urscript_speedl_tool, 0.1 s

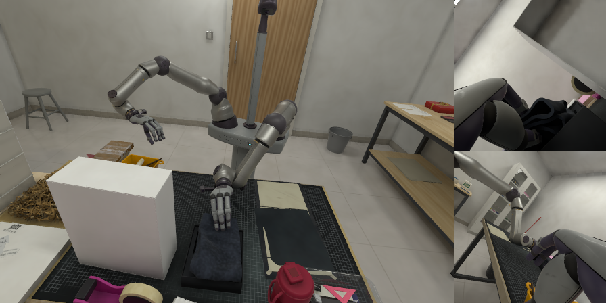R -304 534 985, 46 83 -33, 67 -56 -49, 76, tips 17 5 137, 27 97 138, 6 98 137, -16 98 134. L 16 571 510, 11 52 -85, 15 83 53, 5, tips 16 -37 138, 23 -59 139, 5 -59 140, -12 -53 134. Camera 654, 4 50 86, 100 -7 0

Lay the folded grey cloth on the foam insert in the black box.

speedl(in_tool([0.000, 0.000, 0.000, 0.00, 0.00, 0.00]), a=5) # right
rq_move(70) # right
set_thumb([0.000, 0.000, 0.000]) # right
set_index([0.000, 0.000, 0.000]) # right
set_middle([0.000, 0.000, 0.000]) # right
set_ring([0.000, 0.000, 0.000]) # right
speedl(in_tool([0.000, -0.007, 0.012, 0.00, 0.00, 0.00]), a=5) # left
rq_move(255) # left
set_thumb([-0.010, 0.155, 0.035]) # left
set_index([0.010, -0.145, 0.030]) # left
set_middle([0.000, -0.105, 0.020]) # left
set_ring([-0.010, -0.111, 0.005]) # left
